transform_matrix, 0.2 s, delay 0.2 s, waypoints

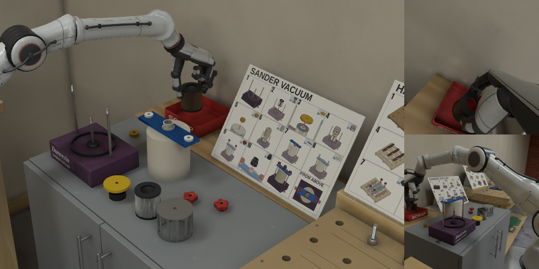R 868 -261 122, -1 0 -100, 95 -30 -1, 63, tips 22 24 176, 34 108 178, 9 108 177, -14 60 80, -31 60 72. Base. Camera -686 -1413 1114, 70 50 -51, 59 -81 1
matrix: 0.303 0.953 -0.008 0.868 0.953 -0.303 -0.001 -0.261 -0.003 -0.008 -1.000 0.122; gripper: 0.063; thumb: 0.022 0.024 0.176; index: 0.034 0.108 0.178; middle: 0.009 0.108 0.177; ring: -0.014 0.060 0.080; little: -0.031 0.060 0.072
base: 0.000 0.000 0.000

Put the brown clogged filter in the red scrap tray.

matrix: 0.305 0.952 -0.008 0.868 0.952 -0.305 0.006 -0.261 0.004 -0.009 -1.000 0.097; gripper: 0.048; thumb: 0.023 0.038 0.175; index: 0.033 0.100 0.177; middle: 0.009 0.101 0.176; ring: -0.014 0.060 0.079; little: -0.030 0.059 0.073
